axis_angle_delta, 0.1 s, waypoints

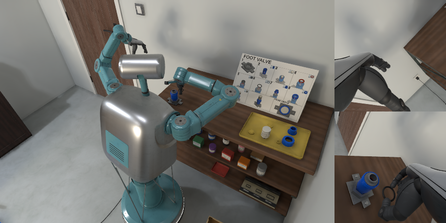R 445 30 106, 3 1 -100, 81 58 3, 18, tips 17 23 107, 17 68 108, 6 45 65. L 440 369 261, 0 0 -100, -100 0 0, 96, tips 15 12 123, 21 -106 124, 4 -106 125. Base. Camera -436 -739 999, 51 54 -67, 66 -75 -10

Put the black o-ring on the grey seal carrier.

right position: -1.0 5.0 -0.6; rotation: 0.07 0.05 1.00 7.1; gripper: 0.3; thumb: 0.0 0.2 -0.1; index: 0.1 -0.5 -0.2; middle: 0.0 0.0 0.0
left position: 0.0 0.0 0.0; rotation: -0.84 -0.44 -0.32 0.1
base: 0.0 0.0 0.0
